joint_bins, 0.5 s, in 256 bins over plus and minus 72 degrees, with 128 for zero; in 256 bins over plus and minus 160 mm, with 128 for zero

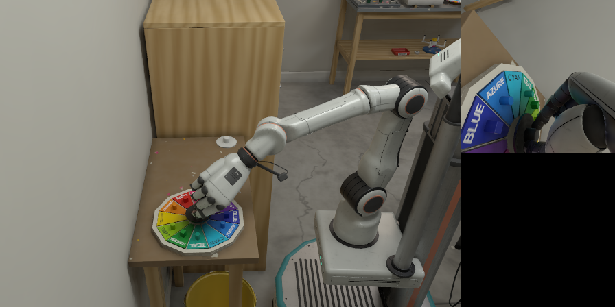R joints -20 -16 119 9 28 -81, 581 196 58, 62 -22 -75, 36 93 2, 7, tips 22 47 176, 22 86 178, 10 63 89, -15 60 80, -31 60 72. Torso joints 200. Camera 457 1069 881, 3 -81 -58, -100 -4 0

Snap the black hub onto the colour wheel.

128 128 129 129 126 129 0 128 128 128 128 128 128 128 128 128 128 128 128 128 128 128 128
